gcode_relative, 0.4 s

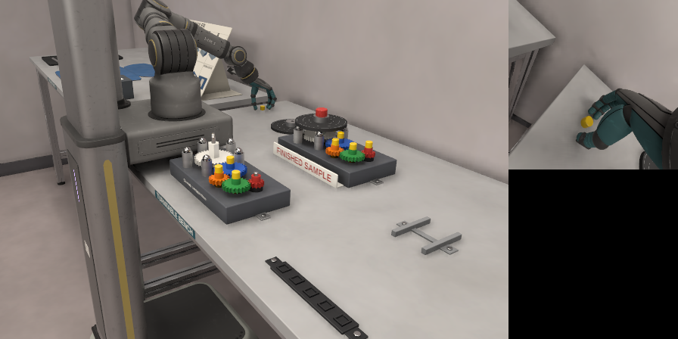R 491 256 13, 0 0 -100, 98 -18 0, 36, tips 13 15 104, 18 64 105, 3 64 105. Base. Camera -381 -1094 457, 48 78 -40, 85 -53 0

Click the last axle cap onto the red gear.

G91 G1 X0.4 Y0.5 Z1.1 A0.0 B0.0 C0.0 S21.9
M100 (thumb) 0.1 4.7 0.0
M100 (index) 0.0 -6.1 0.0
M100 (middle) 0.0 -6.0 0.0
